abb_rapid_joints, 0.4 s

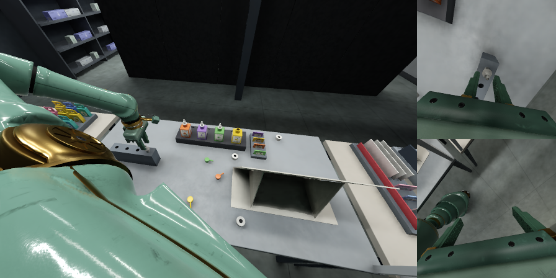R joints 109 13 67 106 23 131 8, 200 -583 439, 0 0 -100, 0 -100 0, 110. L joints 34 108 -71 117 102 -56 -26, 230 526 145, -1 0 -100, -81 -59 1, 31. Torso joints 401. Base. Head 39 49. Camera 106 50 635, 51 42 -75, 63 -77 0
T_ROB_R: MoveAbsJ [109.2,13.0,67.3,105.7,22.8,130.7,8.5], vmax, fine, tool0;
T_ROB_R: g_MoveTo 110.0;
T_ROB_L: MoveAbsJ [34.1,108.4,-70.9,117.3,102.2,-56.3,-25.6], vmax, fine, tool0;
T_ROB_L: g_MoveTo 30.5;
Set_torso [400.9];
Set_base [0.0,0.0,0.0];
Set_head [39.3,48.7];

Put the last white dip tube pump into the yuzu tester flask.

T_ROB_L: MoveAbsJ [33.2,106.6,-72.1,116.3,99.4,-54.4,-24.8], vmax, fine, tool0;
Set_head [39.2,48.7];
